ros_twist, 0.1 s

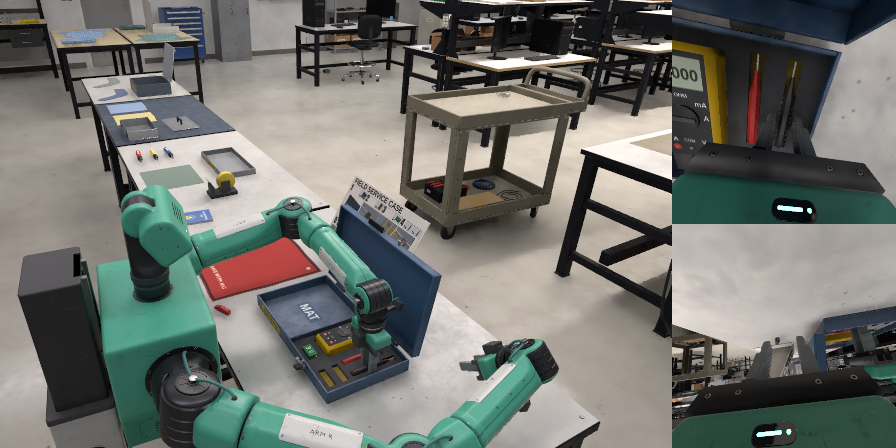R 731 -246 79, -7 76 -64, -100 -9 0, 36. L 525 -104 34, 0 0 -100, 7 -100 0, 24. Base. Camera 25 -948 942, 38 80 -46, 91 -42 2

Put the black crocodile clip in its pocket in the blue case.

right_twist: {linear: {x: 0.032, y: 0.069, z: -0.022}, angular: {x: 0.00, y: 0.00, z: 0.00}}
right_gripper: {position: 0.036}
left_twist: {linear: {x: 0.004, y: -0.002, z: 0.100}, angular: {x: 0.00, y: 0.00, z: 0.00}}
left_gripper: {position: 0.024}
cmd_vel: {linear: {x: 0.000, y: 0.000}, angular: {z: 0.00}}
